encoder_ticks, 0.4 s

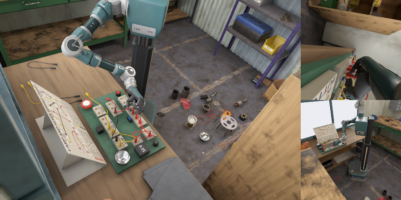R joints 67 25 -121 114 -25 -65 35, 471 68 842, 88 -12 -47, 14 99 0, 8, tips 17 30 107, 18 64 108, 7 43 74, -10 40 66, -21 40 60. Torso joints 724. Base. Camera 1211 182 1791, -67 -3 -74, -19 97 14
2812,2329,669,3349,1762,1304,2451,8,17,30,107,18,64,108,7,43,74,-10,40,66,-21,40,60,724,0,0,2048

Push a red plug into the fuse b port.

2837,2336,677,3360,1818,1334,2455,8,17,31,107,18,64,108,7,43,74,-10,40,66,-21,40,60,724,0,0,2048
